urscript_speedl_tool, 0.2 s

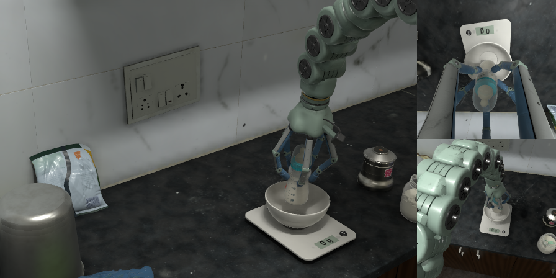R 234 736 1272, -3 98 18, -92 -10 37, 44, tips 0 -27 191, 26 -9 191, 17 23 191, -17 23 191, -27 -9 191. Camera 884, 2 46 89, 100 -4 0

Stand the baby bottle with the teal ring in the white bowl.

speedl(in_tool([0.003, 0.000, 0.008, 0.00, 0.00, 0.00]), a=5)
rq_move(215)
set_thumb([0.000, 0.000, 0.000])
set_index([0.000, 0.000, 0.000])
set_middle([0.000, 0.000, 0.000])
set_ring([0.000, 0.000, 0.000])
set_little([0.000, 0.000, 0.000])
